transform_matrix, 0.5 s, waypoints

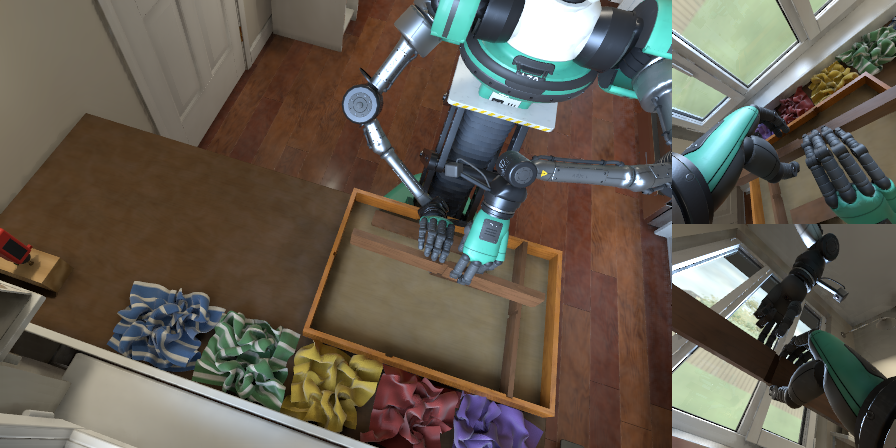R 527 -78 959, 100 0 0, 0 0 100, 44, tips 15 16 124, 21 75 125, 4 75 125, -13 75 121, -28 71 109. L 533 -39 1005, 0 0 -100, -100 -1 0, 49, tips 15 -15 125, 24 -79 126, 7 -80 125, -10 -40 66, -22 -39 60. Base. Camera 943 -235 1764, -47 -8 -88, -30 95 7
right matrix: -0.004 0.001 1.000 0.527 1.000 0.000 0.004 -0.078 0.000 1.000 -0.001 0.959; gripper: 0.044; thumb: 0.015 0.016 0.124; index: 0.021 0.075 0.125; middle: 0.004 0.075 0.125; ring: -0.013 0.075 0.121; little: -0.028 0.071 0.109
left matrix: 0.006 -1.000 -0.005 0.533 -1.000 -0.006 -0.003 -0.039 0.003 0.005 -1.000 1.005; gripper: 0.049; thumb: 0.015 -0.015 0.125; index: 0.024 -0.079 0.126; middle: 0.007 -0.080 0.125; ring: -0.010 -0.040 0.066; little: -0.022 -0.039 0.060
base: 0.000 0.000 0.000

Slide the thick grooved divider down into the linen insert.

right matrix: -0.004 0.001 1.000 0.527 1.000 -0.001 0.004 -0.078 0.001 1.000 -0.001 0.960; gripper: 0.029; thumb: 0.015 0.049 0.115; index: 0.021 0.058 0.121; middle: 0.004 0.063 0.121; ring: -0.012 0.070 0.121; little: -0.028 0.070 0.109
left matrix: 0.007 -1.000 -0.004 0.533 -1.000 -0.007 -0.003 -0.039 0.003 0.004 -1.000 0.967; index: 0.024 -0.079 0.125; ring: -0.010 -0.040 0.067; little: -0.021 -0.039 0.060
